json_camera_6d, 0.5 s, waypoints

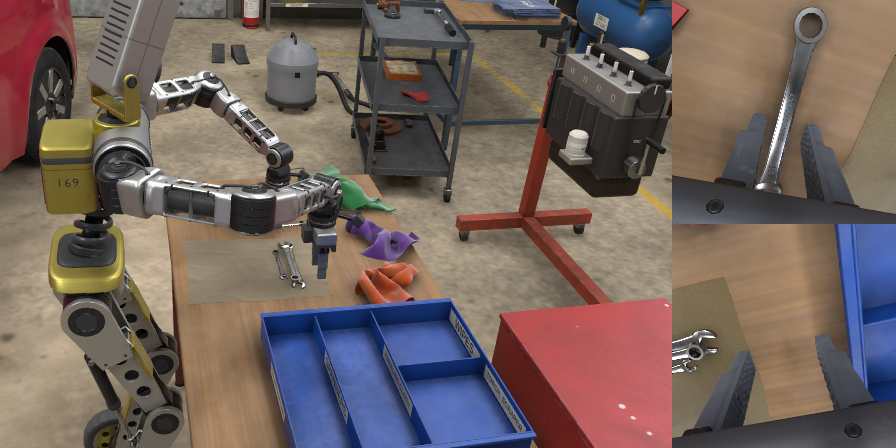R -41 102 1856, -7 87 49, 24 49 -84, 50. L -172 -8 2260, -8 87 49, 32 48 -81, 30. Base. Camera 1130, 7 -87 -49
{"right": {"position": [-0.041, 0.102, 1.856], "rotation": [0.969, -0.055, 0.240, 0.236, 0.491, -0.839], "gripper": 0.050}, "left": {"position": [-0.172, -0.008, 2.260], "rotation": [0.943, -0.094, 0.319, 0.324, 0.484, -0.813], "gripper": 0.030}, "base": [0.000, 0.000, 0.000]}

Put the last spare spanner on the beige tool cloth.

{"right": {"position": [-0.040, 0.102, 1.856], "rotation": [0.969, -0.055, 0.240, 0.236, 0.491, -0.839], "gripper": 0.050}, "left": {"position": [-0.172, -0.003, 2.263], "rotation": [0.947, -0.093, 0.306, 0.311, 0.487, -0.816], "gripper": 0.032}, "base": [0.000, 0.000, 0.000]}
